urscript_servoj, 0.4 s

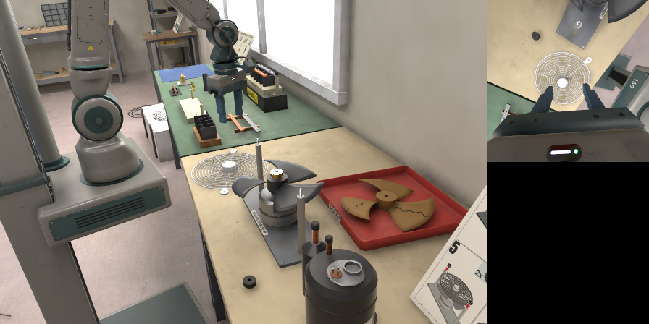R joints 6 6 -1 130 0 43 63, 405 -41 207, 0 0 -100, -93 -36 0, 58. Torso joints 514. Camera -35 -970 560, 40 80 -44, 87 -48 -8
servoj([0.0996, 0.1074, -0.0165, 2.2736, -0.0035, 0.7578, 1.0913])
rq_move(120)
set_torso([0.514])

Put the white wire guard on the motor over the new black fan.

servoj([0.0182, 0.2513, 0.0954, 2.3207, -0.0417, 0.5738, 0.8710])
